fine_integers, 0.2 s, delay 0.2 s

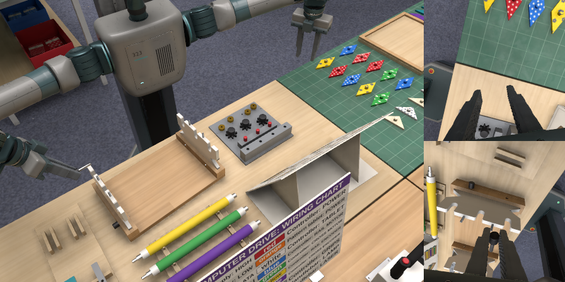R 486 -408 1081, -4 49 -87, -96 -26 -10, 16. L 397 498 1060, 0 0 -100, 87 50 0, 45. Base. Camera 1224 -318 1902, -58 28 -76, 49 87 -6
48588,-40758,108144,-21807,16306,4705,1627,39702,49773,105991,-15743,-27167,29,4530,0,0,0

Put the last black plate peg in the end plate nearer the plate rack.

47785,-46294,104114,-20337,17350,6359,14,39713,49747,106004,-15738,-27159,10,4530,0,11,3
